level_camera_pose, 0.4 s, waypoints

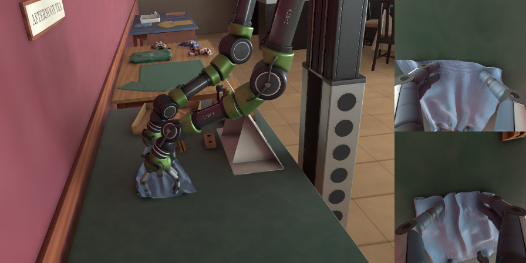R -196 721 1276, 12 99 2, 99 -12 11, 68, tips 0 -42 145, 12 43 147, -12 42 147. L -176 726 1081, 1 100 0, -99 1 -12, 75, tips 0 46 146, 12 -46 147, -12 -46 146. Base. Camera 743, -3 42 90, 100 7 0
R451680569512599502599488511068t500500500i500500500m500500500 L456682520501600500401501488075t500500500i500500500m500500500 B500500500

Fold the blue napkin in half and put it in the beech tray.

R447680568512599502599488511073t500495500 L456682520500600501401501488074t500501499i500502500
